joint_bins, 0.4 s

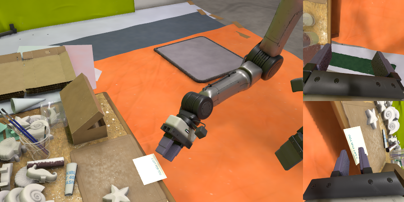R joints -5 12 -1 94 25 -32 99, 509 -284 30, 83 15 -54, 55 -32 77, 25. L joints 44 26 -54 116 58 -94 143, 438 40 248, 8 -35 -93, -95 25 -18, 94. Torso joints 30. Camera 920 179 670, -50 -64 -59, -79 61 0

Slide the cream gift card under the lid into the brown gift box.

124 95 143 108 80 194 110 67 128 128 128 128 128 128 128 255 128
